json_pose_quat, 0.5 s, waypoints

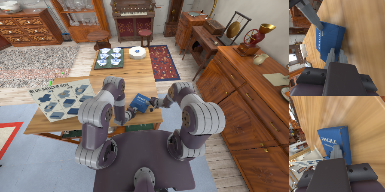R 443 -66 47, 44 58 -68, -40 -55 -73, 0. L 386 47 37, 62 -41 -67, -56 37 -75, 17. Base. Camera 11 -6 814, 55 -4 -83, -8 -100 0
{"right": {"position": [0.443, -0.066, 0.047], "rotation": [0.377, -0.872, 0.285, -0.127], "gripper": 0.000}, "left": {"position": [0.386, 0.047, 0.037], "rotation": [0.194, -0.433, 0.803, -0.359], "gripper": 0.017}, "base": [0.000, 0.000, 0.000]}

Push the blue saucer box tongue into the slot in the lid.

{"right": {"position": [0.440, -0.065, 0.040], "rotation": [0.371, -0.875, 0.286, -0.121]}, "left": {"position": [0.396, 0.040, 0.044], "rotation": [0.190, -0.435, 0.805, -0.356], "gripper": 0.033}}
